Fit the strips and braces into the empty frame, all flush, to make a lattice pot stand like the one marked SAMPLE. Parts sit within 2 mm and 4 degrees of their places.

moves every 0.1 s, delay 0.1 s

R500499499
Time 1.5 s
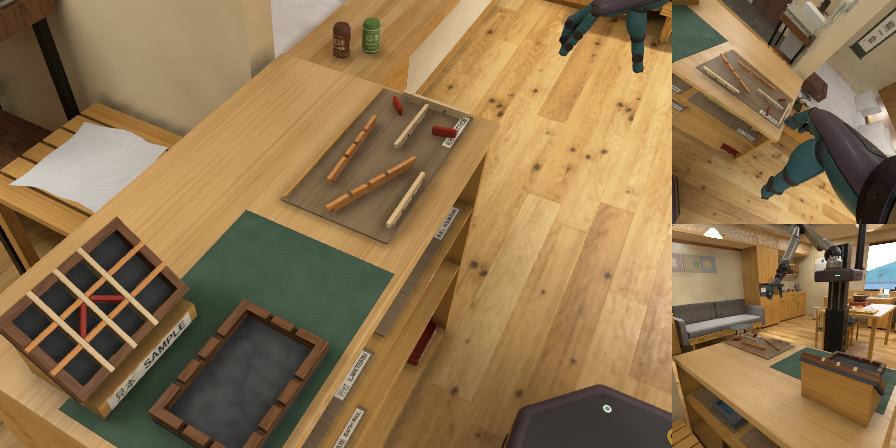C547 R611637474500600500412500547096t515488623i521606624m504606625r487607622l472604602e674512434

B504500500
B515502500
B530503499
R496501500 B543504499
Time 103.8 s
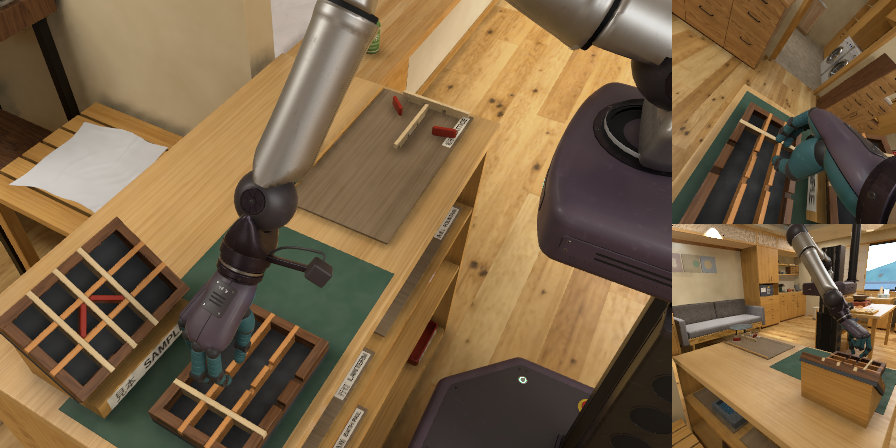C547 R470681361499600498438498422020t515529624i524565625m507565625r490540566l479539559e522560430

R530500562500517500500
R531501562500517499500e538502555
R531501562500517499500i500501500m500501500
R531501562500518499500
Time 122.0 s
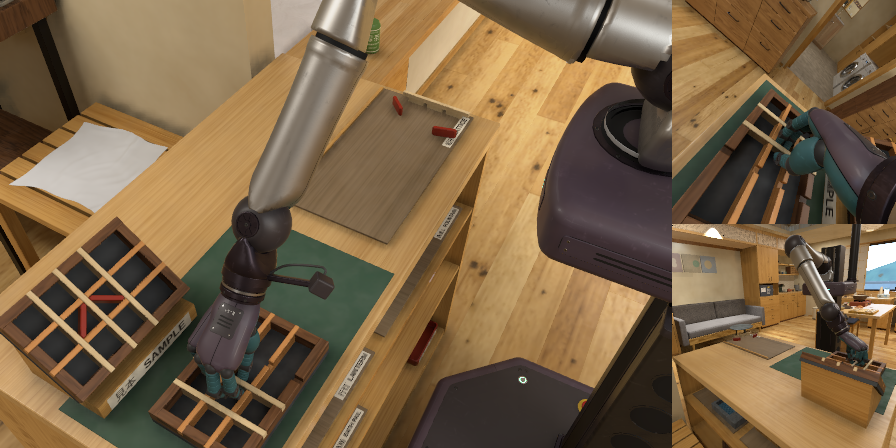C547 R469694357498600499455498411009t515534625i524559625m506558625r490542559l478540554e516574426

Rt500497500i500502500m500504500r500500502l500500502
Rm500503500r500500503l501498503
Rr500500504
Rl501499503
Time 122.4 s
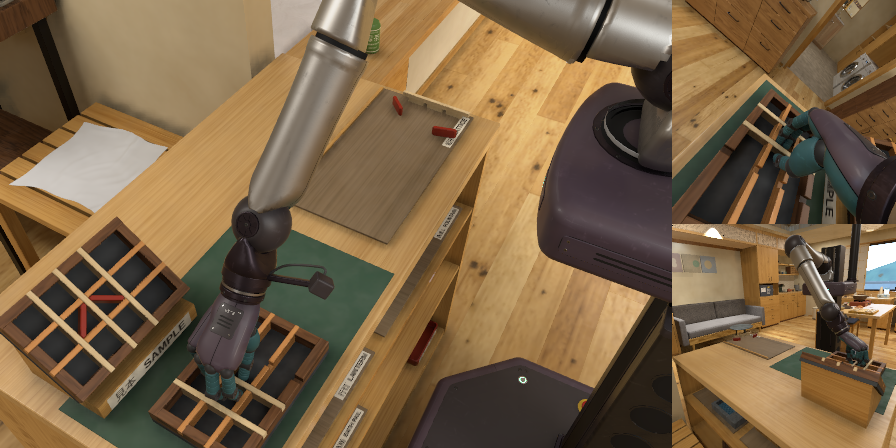C547 R469694357498600499455498411015t515532625i524562625m506562625r490541561l479539556e516574426

Rt500498500i500502500m500502500r500500502l500500502
Rr500500502
R501498500l500500501
R502497500r500500502l500500501
R502496500r500499501
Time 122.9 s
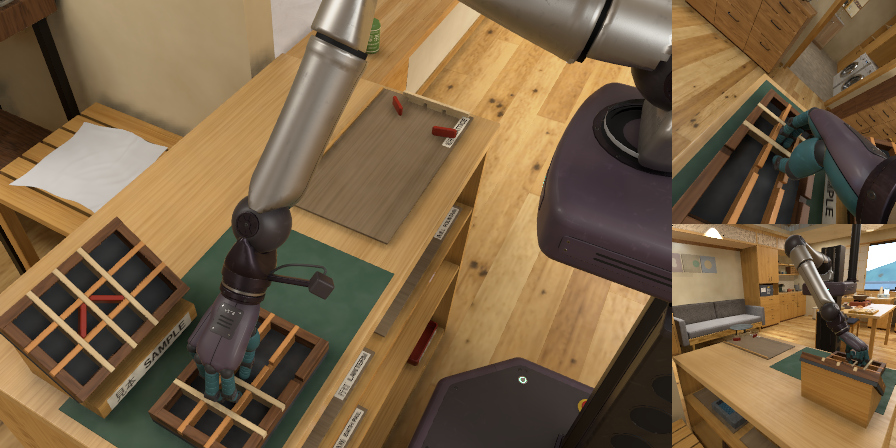C547 R469694357498600499455498411019t515530625i524564625m506564625r490541564l479539559e516574426

R502496500
Rr500499501
hold
hold
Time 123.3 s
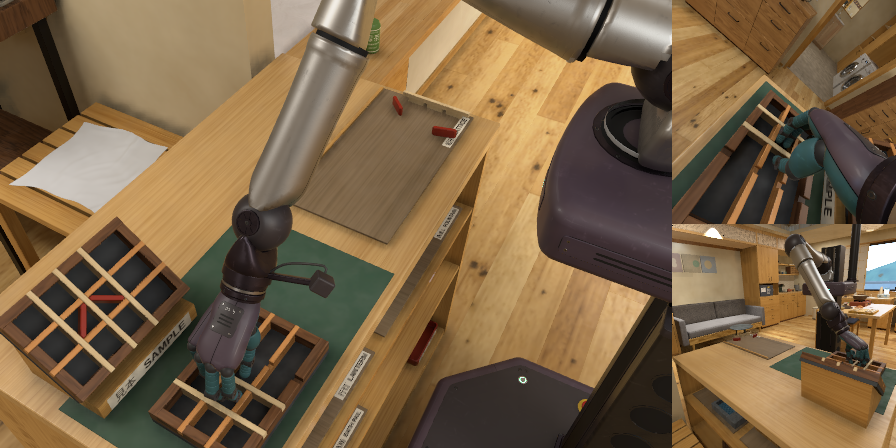C547 R469693357498600499455498411019t515530625i524564625m506564625r490540566l479539559e516573426

hold
R501497501
R501493501
R501487501
R502482502
R504476506
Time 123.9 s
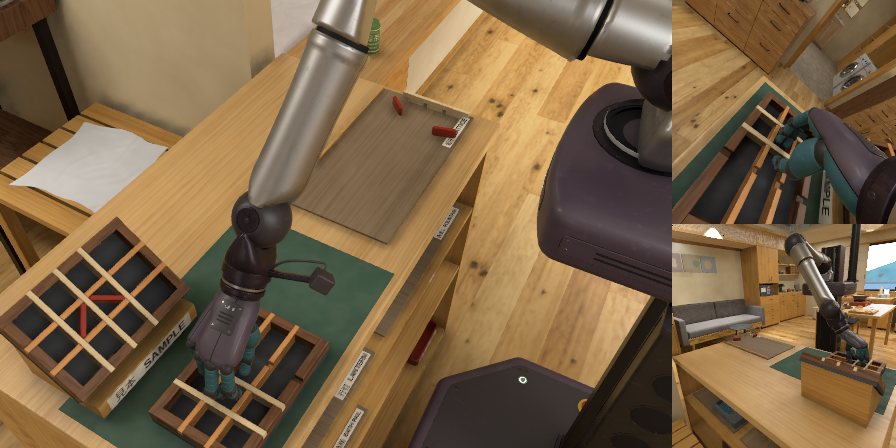C547 R469690357498600499455498411019t515530625i524564625m506564625r490540566l479539559e517570426

R509473514
R515477527501501500500
R522484540
R526492551
